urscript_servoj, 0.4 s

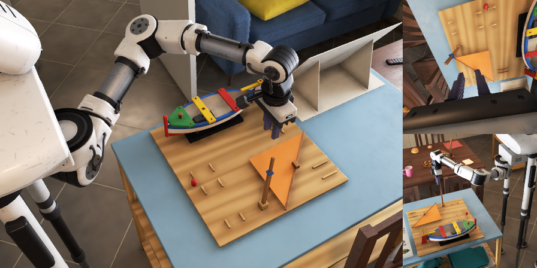R joints -40 110 79 100 -108 -95 117, 724 -112 297, 6 0 -100, 0 100 0, 25. Torso joints 679. Base. Camera 243 -633 1073, 30 58 -76, 88 -47 -1
servoj([-0.7011, 1.9113, 1.3830, 1.7489, -1.8878, -1.6565, 2.0417])
rq_move(197)
set_torso([0.679])
set_base([0.000, 0.000, 0.0000])

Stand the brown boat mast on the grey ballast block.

servoj([-0.6023, 1.9156, 1.3972, 1.7701, -1.9359, -1.6637, 1.9221])
set_base([0.000, 0.000, 0.0002])
